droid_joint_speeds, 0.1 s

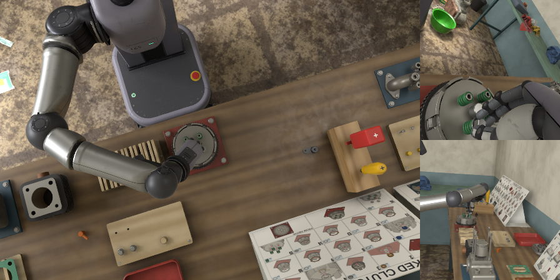R joints 107 26 84 80 -41 -81 -71, 456 33 119, 1 -1 -100, -55 84 -1, 6, tips 13 29 104, 20 48 105, 5 48 106, -8 34 51. Torso joints 620. Base. Camera 548 61 1122, -11 3 -99, 31 95 0

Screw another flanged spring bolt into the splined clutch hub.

[0.66, 0.39, -0.63, 0.97, -0.74, 1.32, 2.36, 1.00, 0.000, 0.000, 0.000, 0.000, 0.000, 0.000, 0.000, 0.000, 0.000, 0.000, 0.000, -0.016, 0.006, 0.000, 0.000, 0.00]
